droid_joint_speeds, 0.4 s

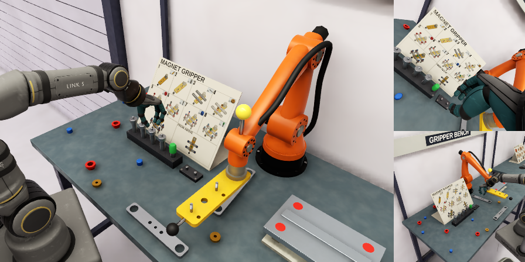R joints -18 -13 0 117 -9 40 14, 431 122 247, 0 0 -100, 99 16 -1, 17, tips 13 26 103, 18 55 105, 3 57 105. Torso joints 552. Base. Camera 146 -597 782, 42 68 -60, 86 -52 1

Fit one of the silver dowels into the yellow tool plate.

[0.03, 0.50, -0.16, -0.04, 0.29, -0.49, -0.48, 0.71, -0.001, -0.014, 0.006, 0.000, 0.011, 0.002, 0.000, 0.005, 0.002, 0.000, 0.000, 0.000, 0.000]
